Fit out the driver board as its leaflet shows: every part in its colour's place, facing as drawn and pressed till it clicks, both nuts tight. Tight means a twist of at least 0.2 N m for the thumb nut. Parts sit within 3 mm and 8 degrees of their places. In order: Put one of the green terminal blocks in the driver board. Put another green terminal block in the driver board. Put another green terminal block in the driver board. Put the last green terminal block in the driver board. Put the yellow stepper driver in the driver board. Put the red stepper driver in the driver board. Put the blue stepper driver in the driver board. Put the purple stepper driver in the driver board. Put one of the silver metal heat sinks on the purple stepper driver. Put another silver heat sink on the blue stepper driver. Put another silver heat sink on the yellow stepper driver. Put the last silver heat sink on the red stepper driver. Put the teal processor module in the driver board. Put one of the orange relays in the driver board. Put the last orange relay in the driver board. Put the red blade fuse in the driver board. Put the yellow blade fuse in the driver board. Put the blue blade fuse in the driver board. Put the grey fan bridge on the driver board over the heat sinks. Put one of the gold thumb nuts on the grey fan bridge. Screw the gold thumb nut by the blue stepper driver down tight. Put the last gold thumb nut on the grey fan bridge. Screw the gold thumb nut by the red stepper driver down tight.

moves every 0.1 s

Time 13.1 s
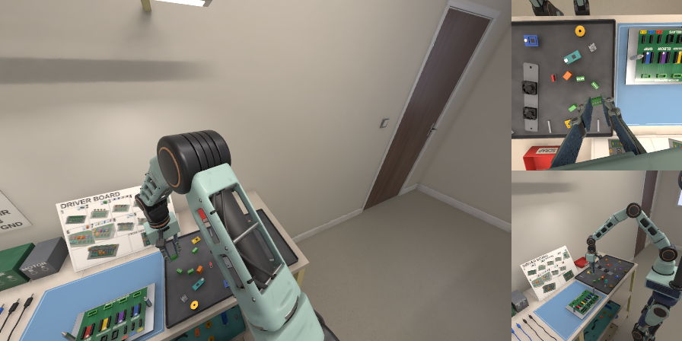C531 R415657352500600500422500437022e472533312

R456499468500506500500
R455498467500507501500
R455498467500507501500
R455498467500506501500
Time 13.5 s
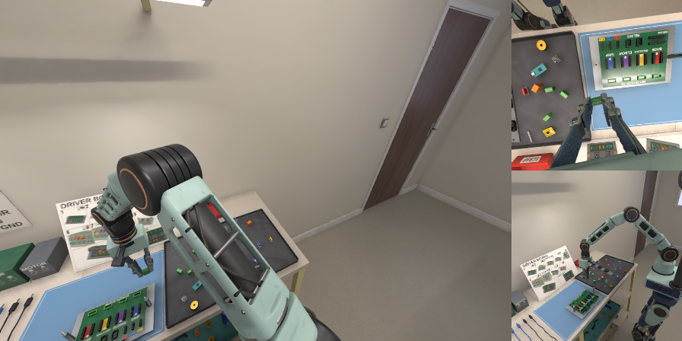C531 R396656338500600500416500445022e461537305

R455499467500506501500
R456499467500506500500
R458499468500506500500
R468499476500505501500
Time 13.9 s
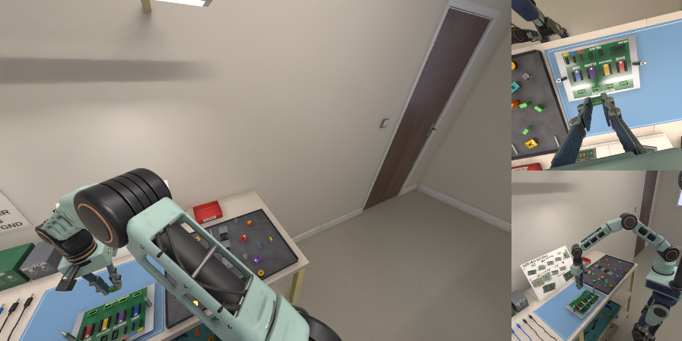C531 R377656323501600500412501453022e450545298

R480500485500503501500
R489502493
R494505497499501501500
R498504499
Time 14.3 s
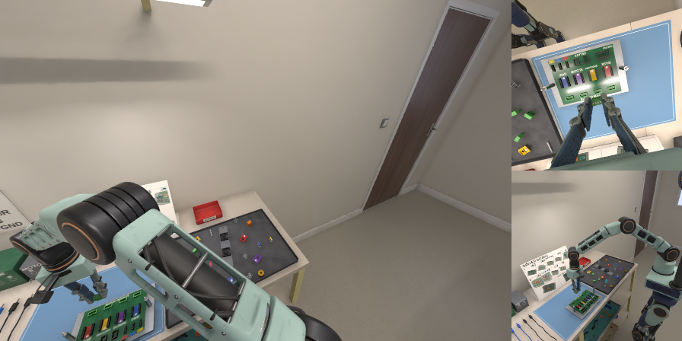C531 R371657319500600500410500456022e447549296

R500503500
hold
hold
hold
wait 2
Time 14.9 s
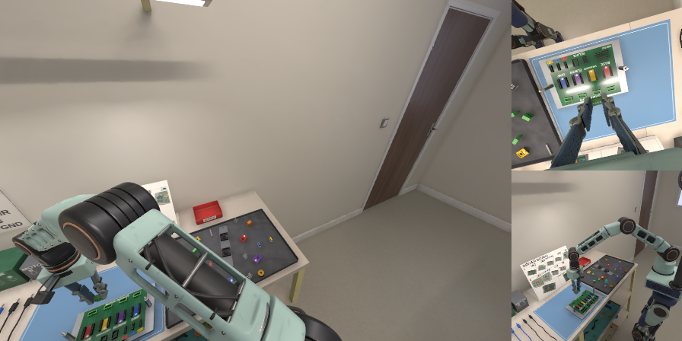C531 R370657319499600500410499457022e447549296

R500513500501500499500
R499525501
R499526501
R499518501
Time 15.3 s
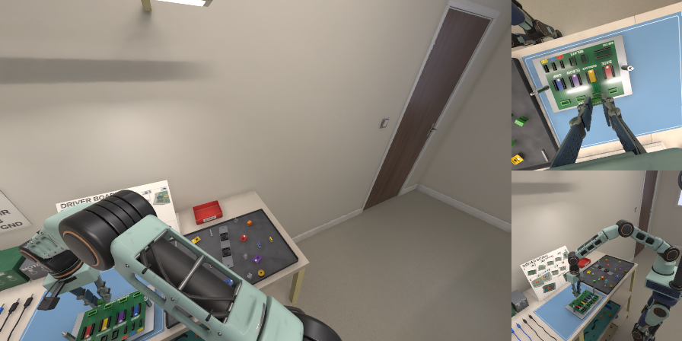C531 R370666319501600500410501457022e444553296

R500511501
R500508500
R500505500
R500502500
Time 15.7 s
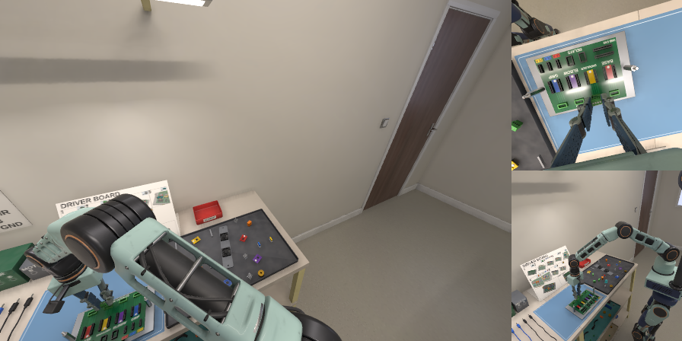C531 R370669319500600500410500457022e443555297

R500501501
hold
hold
hold
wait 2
